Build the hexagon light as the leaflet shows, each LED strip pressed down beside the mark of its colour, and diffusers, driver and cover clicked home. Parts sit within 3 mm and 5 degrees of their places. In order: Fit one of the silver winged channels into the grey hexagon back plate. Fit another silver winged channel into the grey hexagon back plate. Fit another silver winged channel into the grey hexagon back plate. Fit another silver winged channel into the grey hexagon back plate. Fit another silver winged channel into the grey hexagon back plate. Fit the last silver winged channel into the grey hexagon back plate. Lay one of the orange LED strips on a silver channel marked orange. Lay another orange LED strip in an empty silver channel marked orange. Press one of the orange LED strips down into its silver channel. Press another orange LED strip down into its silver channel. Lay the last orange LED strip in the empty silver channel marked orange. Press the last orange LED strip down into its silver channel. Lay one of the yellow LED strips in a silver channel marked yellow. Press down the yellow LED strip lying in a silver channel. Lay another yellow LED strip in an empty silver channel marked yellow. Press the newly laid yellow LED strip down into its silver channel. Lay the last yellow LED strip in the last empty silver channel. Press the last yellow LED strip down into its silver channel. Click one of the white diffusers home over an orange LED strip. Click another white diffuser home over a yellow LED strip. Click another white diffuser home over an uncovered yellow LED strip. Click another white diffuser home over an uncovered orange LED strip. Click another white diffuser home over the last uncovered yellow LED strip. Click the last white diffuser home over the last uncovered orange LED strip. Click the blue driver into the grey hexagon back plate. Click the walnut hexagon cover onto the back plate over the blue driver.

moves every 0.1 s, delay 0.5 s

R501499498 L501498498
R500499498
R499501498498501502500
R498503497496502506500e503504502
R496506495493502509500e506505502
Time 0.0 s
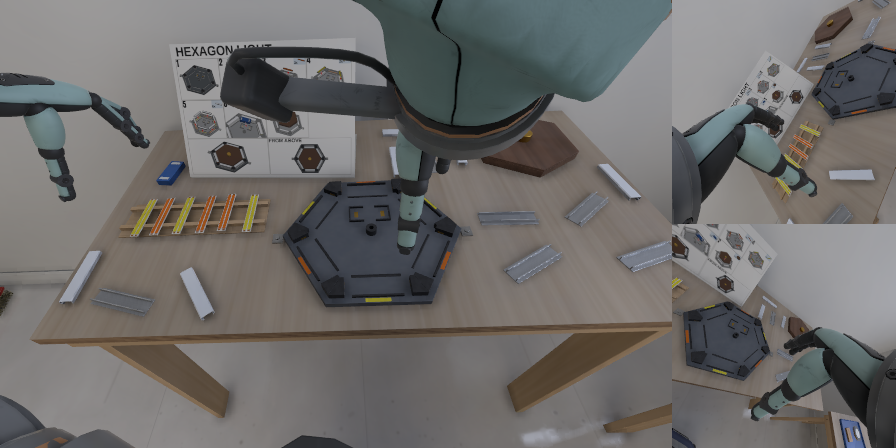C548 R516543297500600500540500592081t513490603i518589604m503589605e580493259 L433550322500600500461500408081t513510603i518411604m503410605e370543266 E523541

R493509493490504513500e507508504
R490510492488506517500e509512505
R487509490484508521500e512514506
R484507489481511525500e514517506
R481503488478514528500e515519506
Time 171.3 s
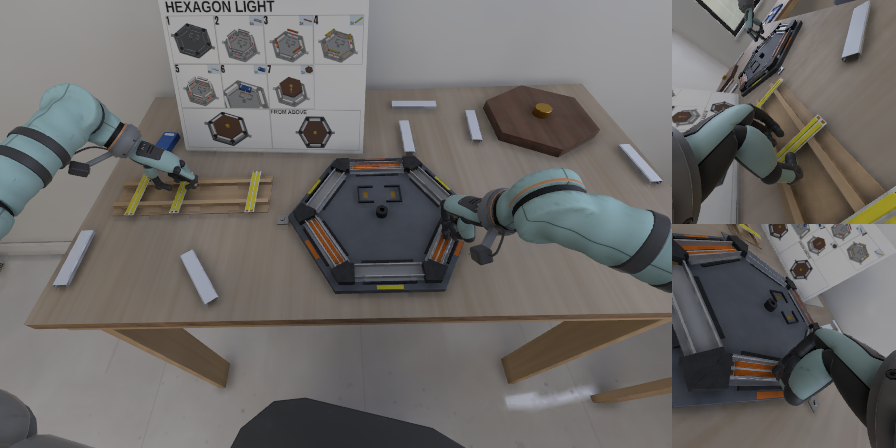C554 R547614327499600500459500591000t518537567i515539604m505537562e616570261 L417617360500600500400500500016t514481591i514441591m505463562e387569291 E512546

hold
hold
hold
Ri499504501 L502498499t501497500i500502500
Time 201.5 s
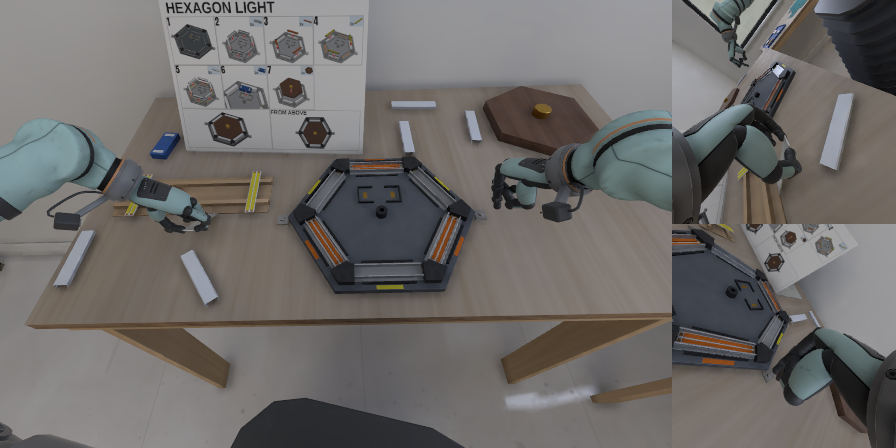C554 R565599332500600500462500592000t518537567i515540604m505537562e624558255 L436608328506600500400506499007t515476591i515449592m506463559e372561268 E512546

L500492506
L501492507
L501493507
L500493507500499500500
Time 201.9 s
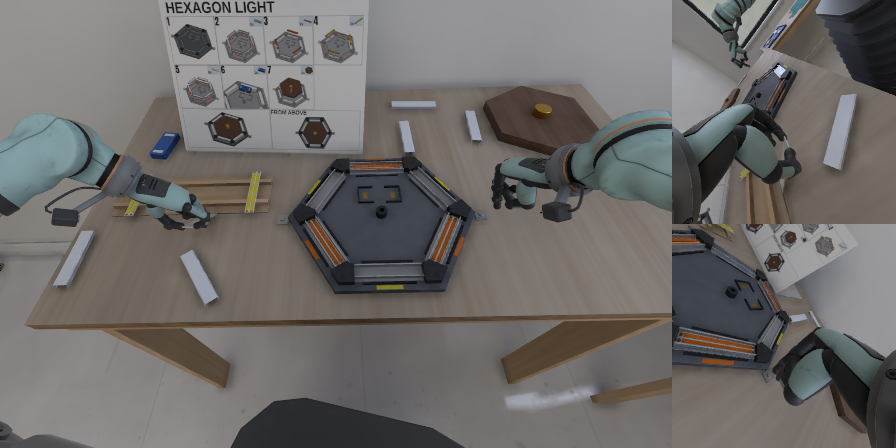C554 R565599332500600500462500592000t518537567i515540604m505537562e624558255 L436606329506600500400506499007t515476591i515448592m506463559e372561269 E512546

L500493507
L500494507
L500494508
L500494508
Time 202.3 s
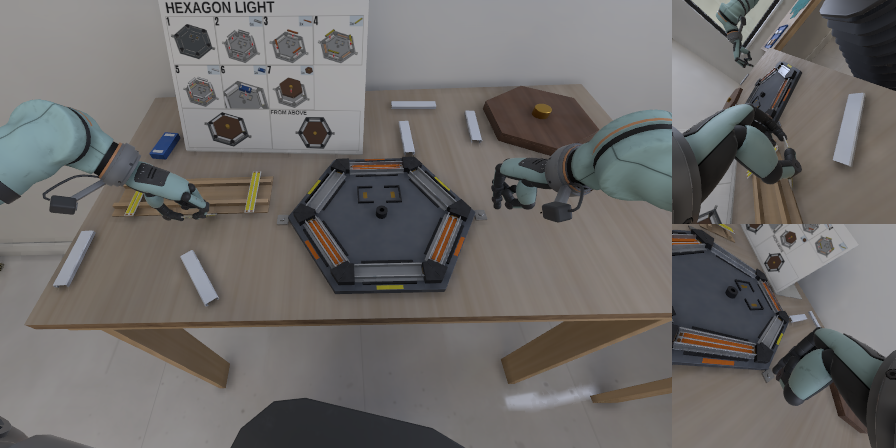C554 R565599332500600500462500592000t518537567i515540604m505537562e624558255 L436603332506600500400506499007t515476591i515448592m506463559e373560271 E512546

L500494508
L500495508
L500495509
L500495509
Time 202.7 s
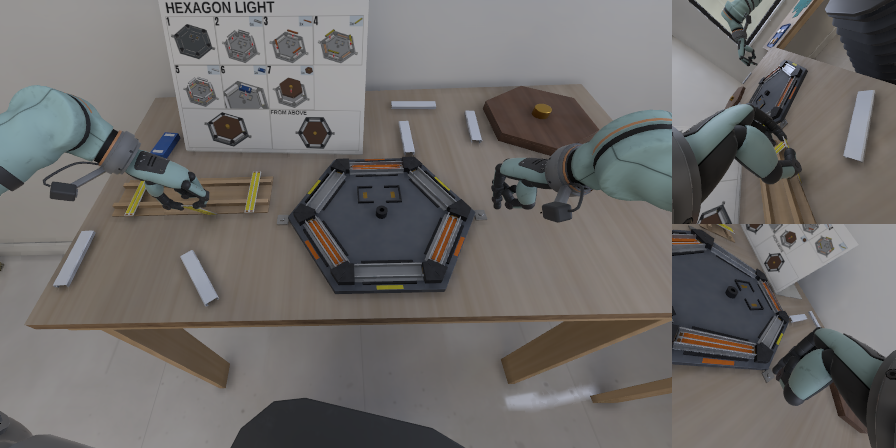C554 R565599332500600500462500592000t518537567i515540604m505537562e624558255 L436601335506600500400506498007t515476591i515448592m506463559e374560274 E512546

L500496508
L500496508
L500495508
L500495508
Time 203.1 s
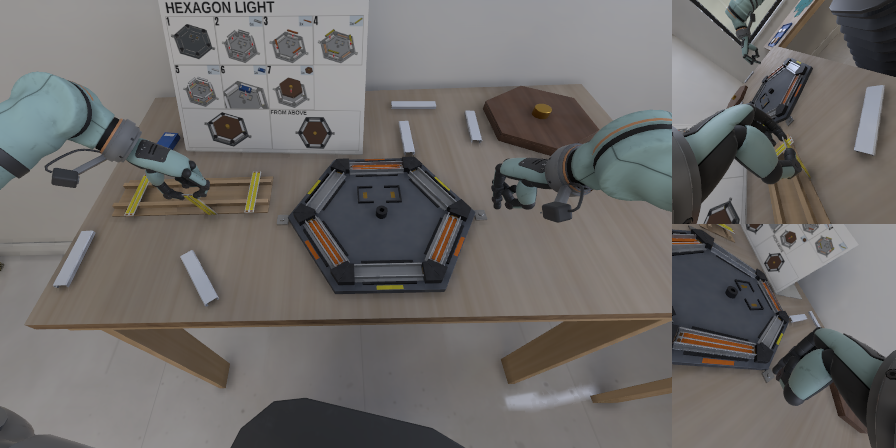C554 R565599332500600500462500592000t518537567i515540604m505537562e624558255 L436599340506600500400506498007t515476591i515448592m506463559e376560278 E512546

L501495508
L501496507
L501496507
L501496507
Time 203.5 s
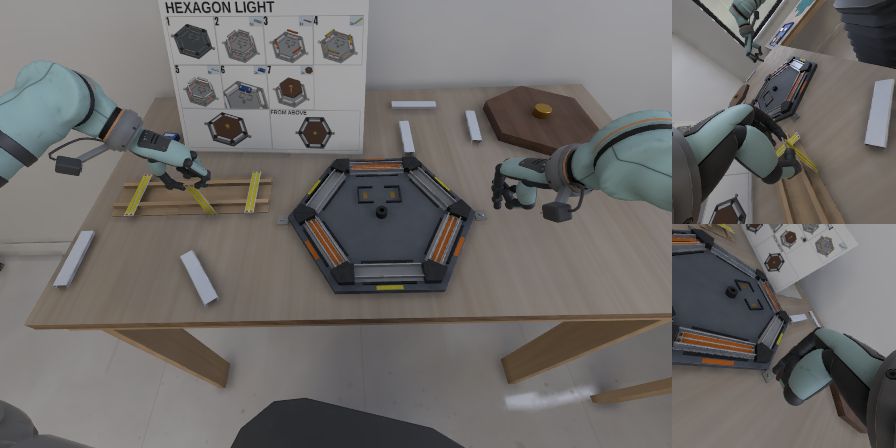C554 R565599332500600500462500592000t518537567i515540604m505537562e624558255 L436598344506600500400506498007t515476591i515448592m506463559e378561281 E512546

L500498507
L500498506
L500498504i501503499
L500498502
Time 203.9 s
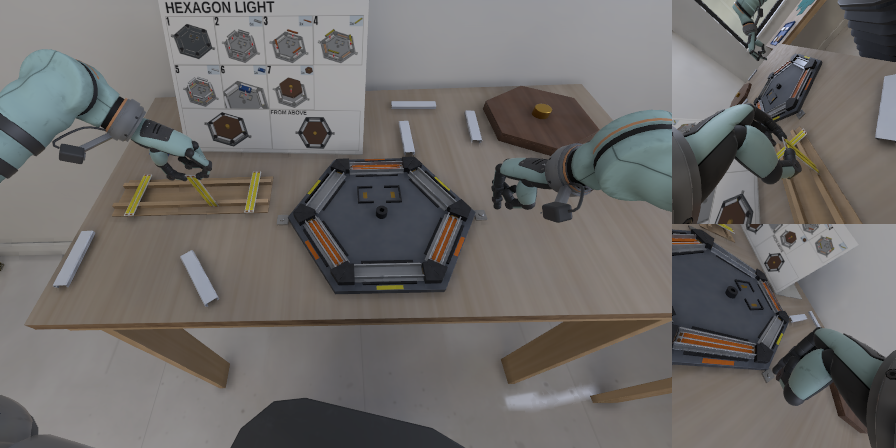C554 R565599332500600500462500592000t518537567i515540604m505537562e624558255 L436596348506600500400506498007t515476591i515448592m506463559e380561284 E512546

L500498498t500495500i501505500m499500504
hold
Li500504500
Lt500496500i500504500m500500501
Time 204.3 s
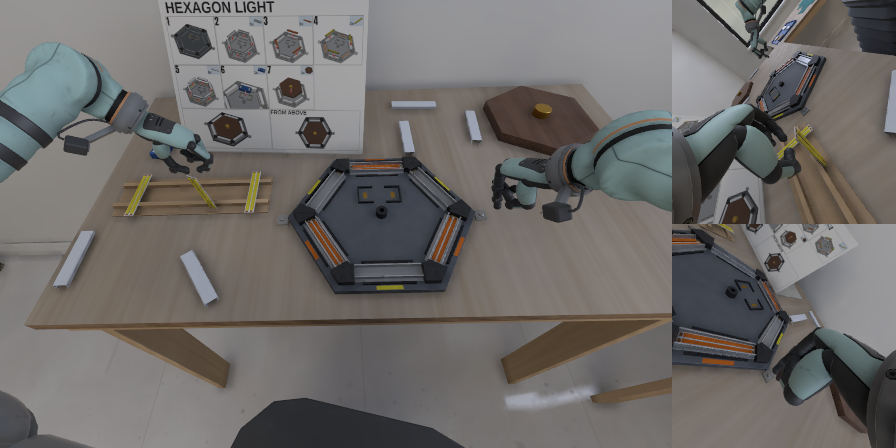C554 R565599332500600500462500592000t518537567i515540604m505537562e624557255 L436596351506600500400506498006t515475590i515450592m506463559e382561287 E512546

hold
Lt500496500
Li500500501
Lt500502505i499494506
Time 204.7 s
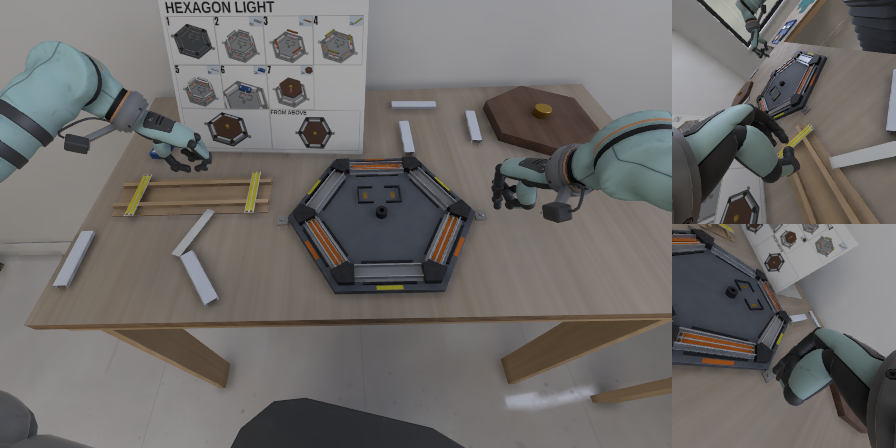C554 R565599332500600500462500592000t518537567i515540604m505537562e624557255 L436596352506600500400506498001t515472590i516454592m505463562e382561287 E512546

Lt499516512i497478513
Lt500530514i496466512
Lt499535508i498463505
Lt499528502
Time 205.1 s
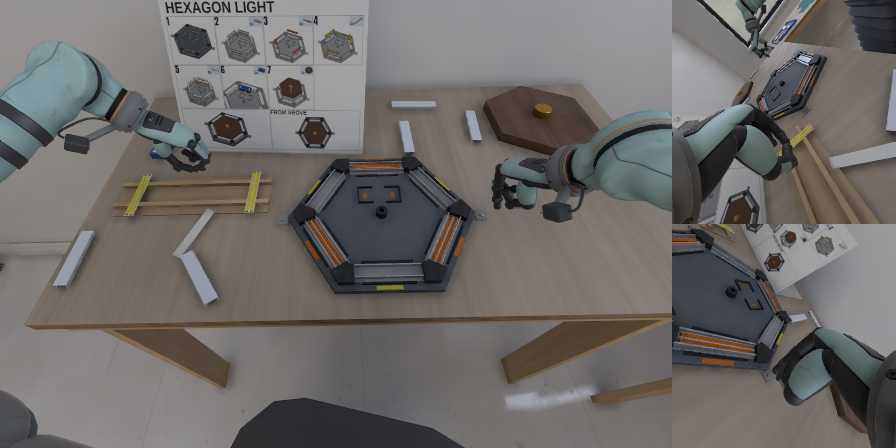C554 R565599332500600500462500592000t518537567i515540604m505537562e624557255 L436596352506600500400506498000t515468591i516457592m505463563e382561287 E512546

Lt499517498
Li500495499
hold
hold
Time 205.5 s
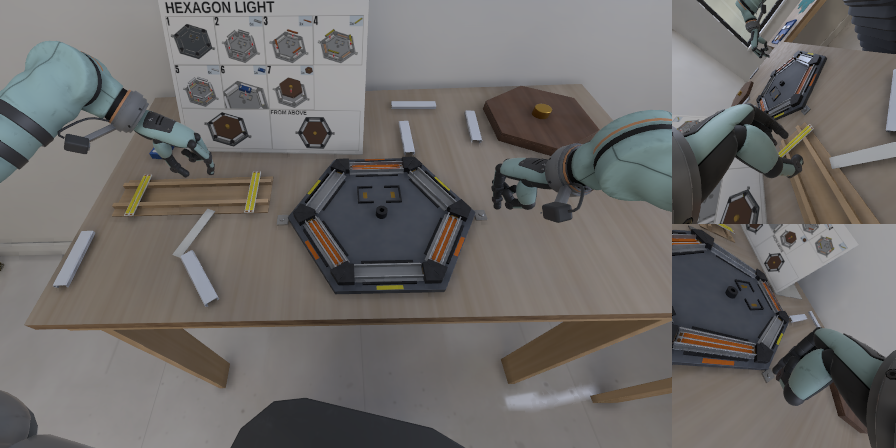C554 R565599332500600500462500592000t518537567i515540604m505537562e624558255 L436596352506600500400506498028t514488604i512430606m505463563e382561287 E512546

hold
L500500497500501500500t499499500i500501500
L500502496500503500500t499494501i500502501
L499504495500506500500i500504501
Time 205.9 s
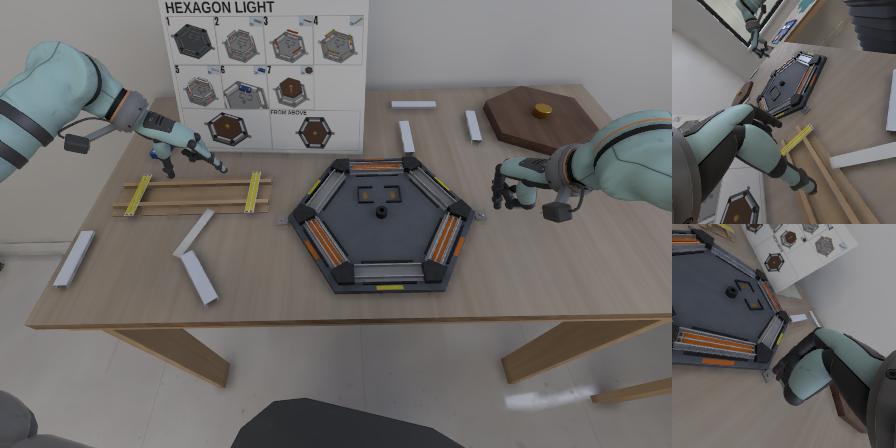C554 R565599332500600500462500592000t518537567i515540604m505537562e624557255 L436596352506600500400506498059t513510604i512412604m505463563e382561287 E512546

L498507494500509500500t500495502i500506502
L497511493500511500500t500496501i500506502m500500498
L496513491500513501500t500494500i500506500m500500499
L496515491500514501500t500490500i500509500m500500501
L497516491500513500500t500491499i500508499m500500501
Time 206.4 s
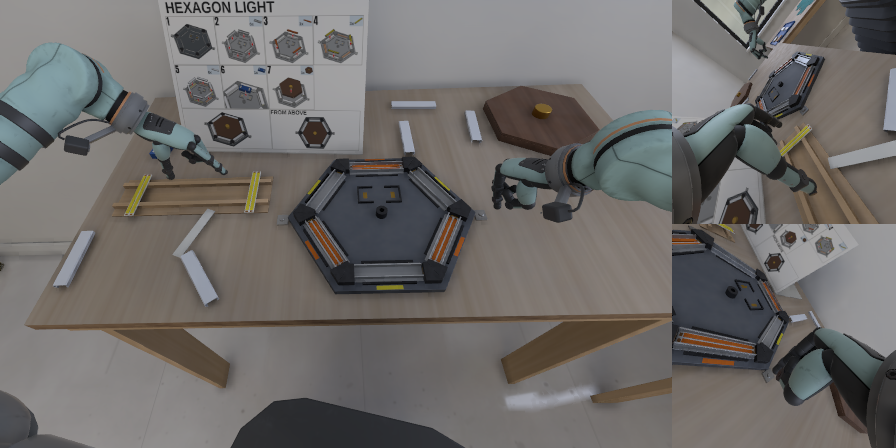C554 R565599332500600500462500592000t518537567i515540604m505537562e624558255 L436596351506600500400506500058t513508604i512412604m505463563e382562287 E512546

L497516492500511501500t500491499i500509499
L497515493500509501500t500490500i500510500
L498514495500507500500t500489500i500512500
L499513496500504500500t500490500i500510500
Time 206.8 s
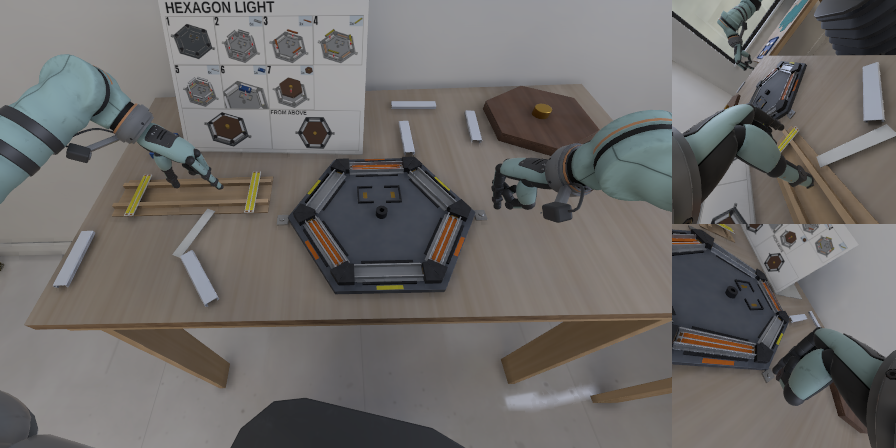C554 R565599332500600500462500592000t518537567i515540604m505537562e624557255 L434602348506600499402506517048t513502605i512419606m505463561e383564288 E512546

L500510497501502501500t500499500i500502500m500500499
L500506498t500502500i500502500m501500500
L500502498500501500500t500497500i500502500m500500501
Lt500497500i500504500m500500499
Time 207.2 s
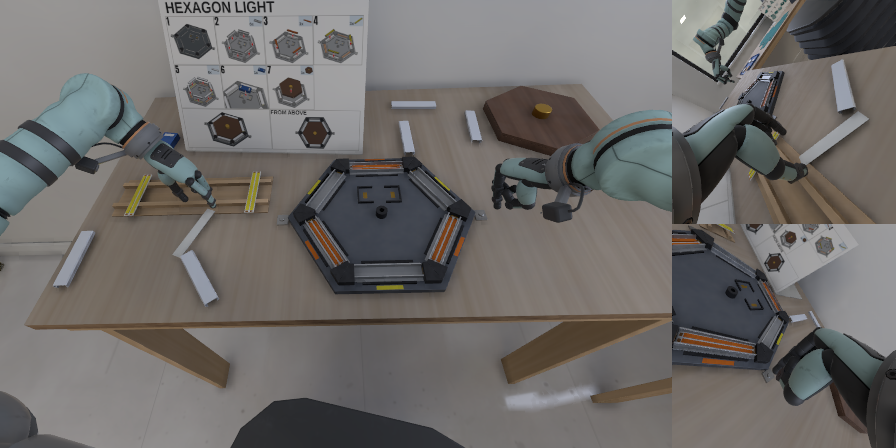C554 R565599332500600500462500592000t518537567i515540604m505537562e624557255 L433609345505600498406506534031t513490604i513431605m505463562e385568289 E512546

Lt500498500i500502500m499500500
Lt500498500i500502500
Li500500499m500500501
Li500500499
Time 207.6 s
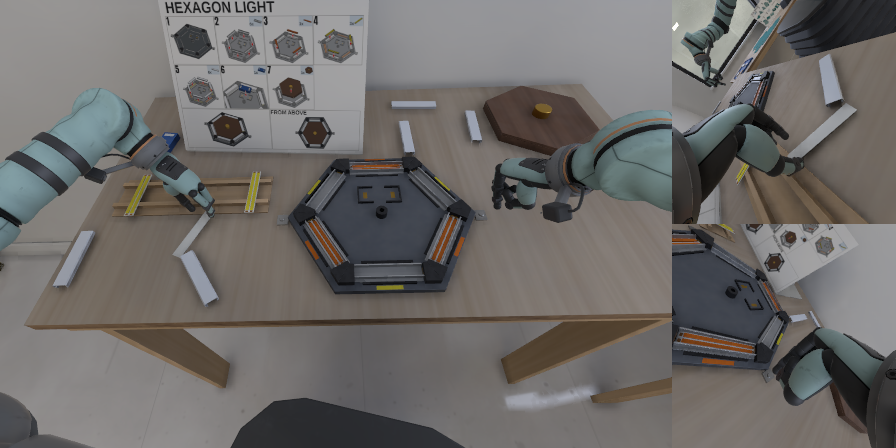C554 R565599332500600500462500592000t518537567i515540604m505537562e624557255 L432615344505600498408505538021t513484605i513438605m505463562e386570288 E512546

L500499499i500499500
L500500499501499501500
L500501498i500500501
L500502498501500502500
L501504498501500503500i500501500
L501504498
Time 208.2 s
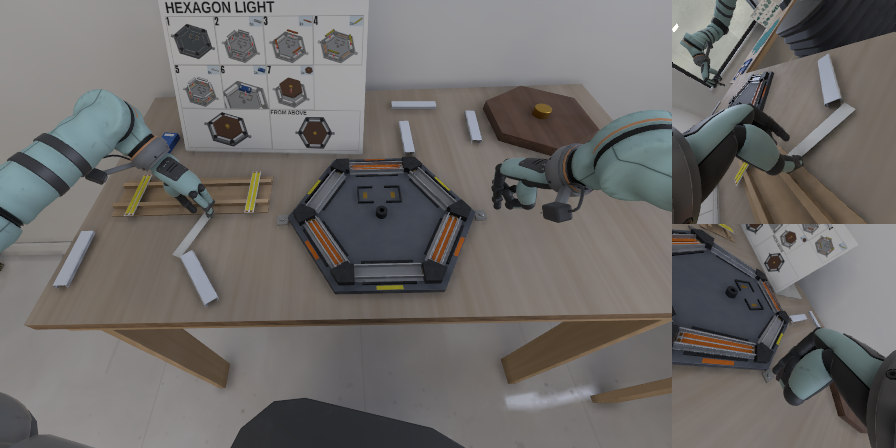C554 R565599332500600500462500592000t518537567i515540604m505537562e624557255 L432615344505600498408505539015t513481605i513442605m505464562e386571288 E512546

L500503499
L500502499
L500501499
L501500498
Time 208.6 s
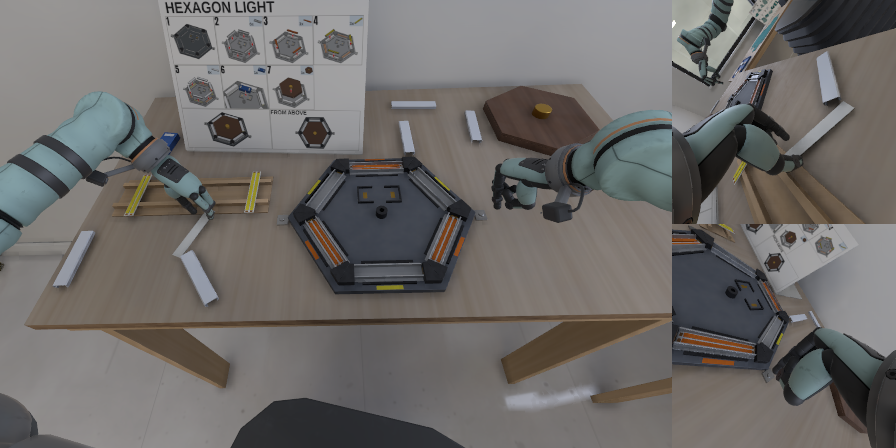C554 R565599332500600500462500592000t518537567i515540604m505537562e624558255 L432616344503600499408503538016t513481605i513441606m505464563e386571288 E512546

L501500498
hold
L500499499
L501499499
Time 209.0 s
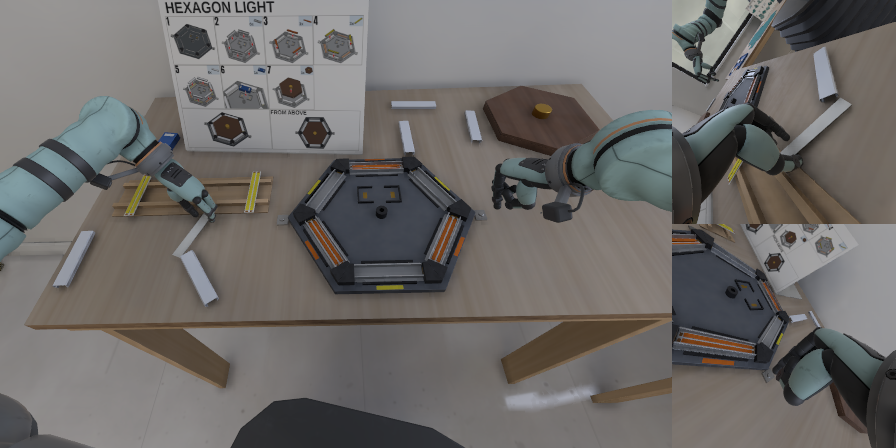C554 R565599332500600500462500592000t518537567i515540604m505537562e624557255 L432618344501600499408502538015t513480605i513442605m505464563e386572288 E512546

L501500499
hold
L500498499
Lt500499500
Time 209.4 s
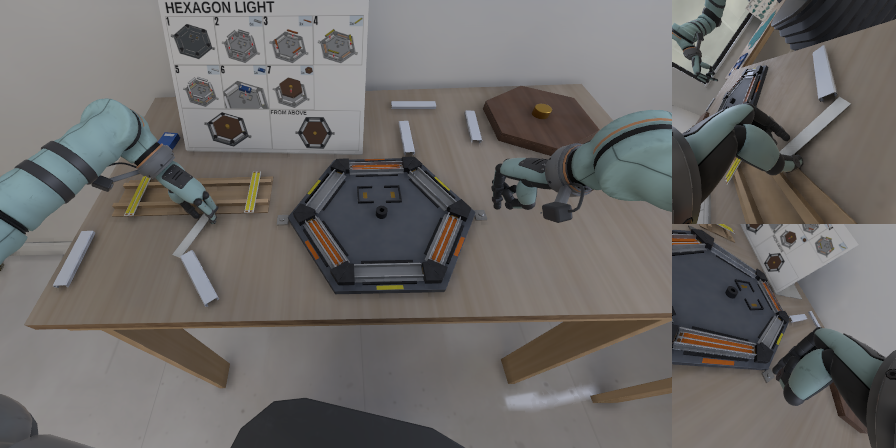C554 R565599332500600500462500592000t518537567i515540604m505537562e624558255 L432619344502600500408502538015t513480605i513442605m505464563e386572288 E512546

hold
hold
hold
hold
Lt500495500i500505500
